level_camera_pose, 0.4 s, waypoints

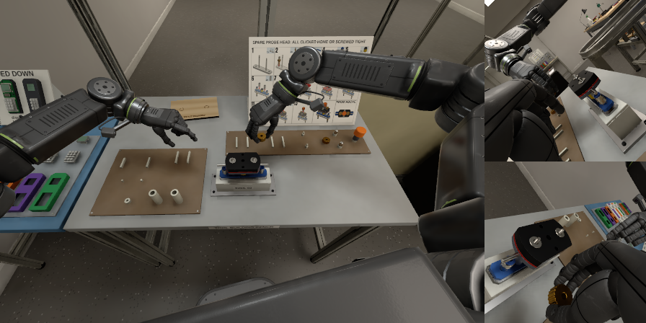R 55 395 379, -1 100 1, -94 0 -35, 19, tips 13 24 104, 20 55 105, 5 56 105, -8 33 49, -17 32 45. L -164 399 363, 43 90 -6, -90 43 12, 46, tips 12 1 103, 13 -79 103, 5 -36 62, -8 -33 55, -18 -32 50. Base. Head -13 53. Camera 532, 0 80 59, 100 0 0
R514599345499600501406500465019t500500500i500500500m500500500r500500500l500500500 L459600341543590494410543512046t500500500i500500500m500500500r500500500l500500500 B500500500 E500500

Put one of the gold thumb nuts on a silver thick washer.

R511595337500600500425500434004t501514496i499494498m501493498 Lt501499501i500501500r500500499
